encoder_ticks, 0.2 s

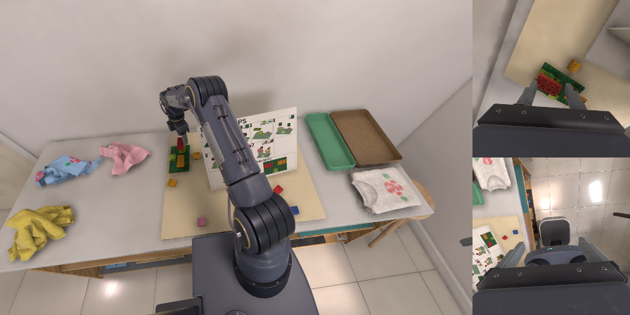R joints -32 28 22 77 -22 94 55, 375 32 485, 0 0 -100, 0 -100 0, 110. L joints 112 50 -7 55 14 58 -94, -186 720 112, -3 -2 -100, 46 -89 1, 56. Torso joints 589. Base. Head 82 55. Camera -19 74 832, 8 57 -82, 99 -14 0
1686,2368,2300,2919,1796,3114,2672,110,3322,2615,1967,2677,2208,2706,978,56,589,0,0,2048,2981,2675

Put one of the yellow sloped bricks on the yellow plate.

1686,2368,2300,2919,1796,3114,2672,110,3304,2616,1942,2673,2218,2718,1078,52,589,0,0,2048,2980,2674
